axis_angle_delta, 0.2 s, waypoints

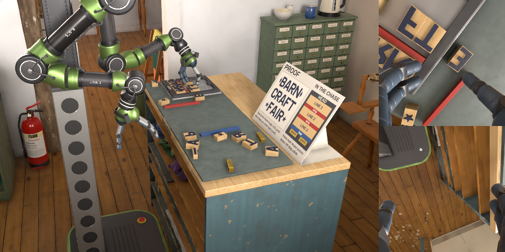R 108 -226 96, 27 -3 -96, 96 -11 27, 126, tips 0 -75 146, 12 74 147, -12 74 147. L 473 272 104, 13 3 -99, 55 -83 5, 55, tips 0 37 145, 12 -36 147, -12 -35 147. Base. Camera -92 -1599 876, 25 85 -47, 96 -29 -1

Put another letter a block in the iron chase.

right position: 0.0 0.0 0.0; index: 0.0 0.0 0.0; middle: 0.0 0.0 0.0
left position: -1.1 -3.4 0.8; rotation: 0.14 -0.17 -0.97 24.6; thumb: 0.0 0.0 0.0; index: 0.0 0.1 0.0; middle: 0.0 0.0 0.0
base: 0.0 0.0 0.0
